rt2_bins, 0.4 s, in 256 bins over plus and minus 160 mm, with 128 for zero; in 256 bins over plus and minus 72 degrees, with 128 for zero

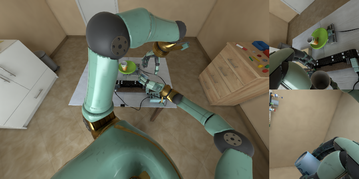R 349 245 1005, 25 93 -28, -68 37 63, 37, tips 12 13 105, 18 61 105, 3 63 105. L 385 236 1056, -17 -17 -97, -18 -96 20, 68, tips 12 1 104, 18 -79 105, 3 -80 106. Camera 104 52 1382, 36 39 -85, 73 -69 0

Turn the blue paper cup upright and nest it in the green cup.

0 128 129 128 128 128 128 143 128 128 128 128 128 128 128 128 128 116 136 104 128 128 128 49 128 126 128 128 131 128 128 130 128
